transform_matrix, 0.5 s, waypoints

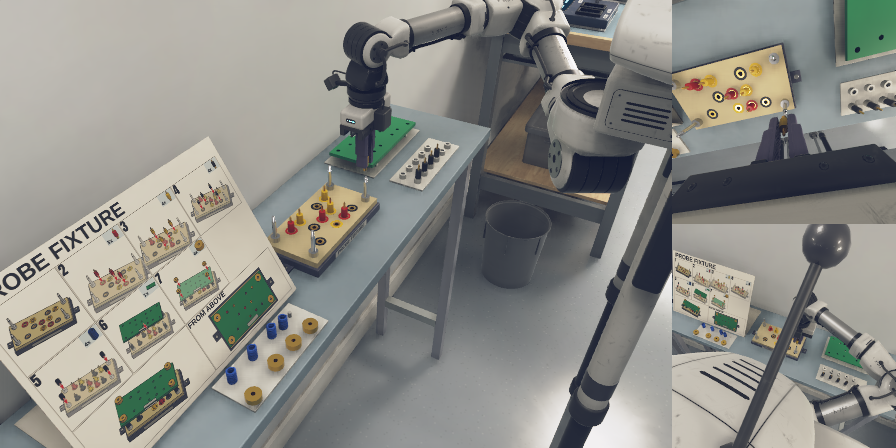R 626 27 124, 0 0 -100, 0 -100 0, 12. Base. Camera 176 874 710, 41 -67 -61, -86 -51 -1
matrix: 1.000 0.005 0.002 0.626 0.005 -1.000 -0.001 0.027 0.002 0.001 -1.000 0.124; gripper: 0.012
base: 0.000 0.000 0.000

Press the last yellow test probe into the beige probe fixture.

matrix: 1.000 0.005 0.005 0.633 0.005 -1.000 0.002 0.121 0.005 -0.002 -1.000 0.097; gripper: 0.000
